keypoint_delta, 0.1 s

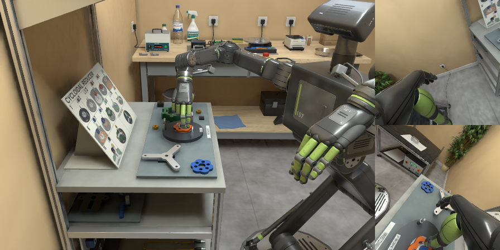R 3 503 1021, 1 100 1, -9 1 -100, 83, tips 15 -2 125, 23 95 126, 6 98 125, -10 40 66, -21 40 60. L 277 356 508, 0 100 0, 94 -1 34, 96, tips 15 12 123, 21 -106 124, 4 -106 125, -13 -107 122, -28 -104 102. Base. Camera 618, 0 46 89, 100 -1 0

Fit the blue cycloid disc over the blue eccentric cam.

R515508451503501492496501508t500507501i500497500m500494500r500500498l500499500 L500500500 B500500500
